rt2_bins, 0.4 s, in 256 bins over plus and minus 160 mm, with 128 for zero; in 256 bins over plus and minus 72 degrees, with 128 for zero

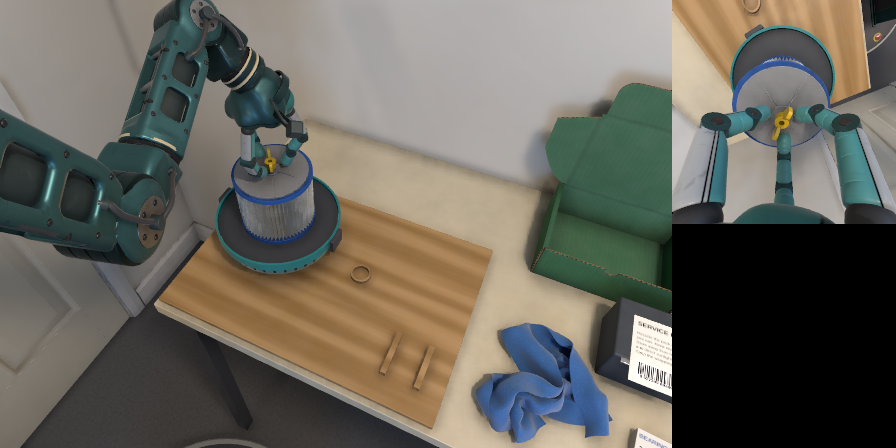R 516 52 217, 0 0 -100, -55 84 0, 34, tips 0 -27 152, 21 12 152, -22 13 152. Base. Camera 51 -294 747, 57 28 -78, 43 -90 -1

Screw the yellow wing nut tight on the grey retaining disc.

0 107 137 129 128 128 134 151 128 124 128 132 131 128 125 130 129 128 128 128
